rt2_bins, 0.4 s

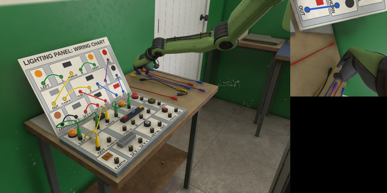R 483 -592 883, -15 -54 -83, 97 -24 -2, 10, tips 15 29 124, 16 65 126, 6 44 74, -10 40 66. Camera 470 531 1332, 0 -88 -47, -100 -1 1

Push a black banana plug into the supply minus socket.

0 120 132 137 147 134 74 249 128 132 128 128 124 128 128 128 128 128 128 128
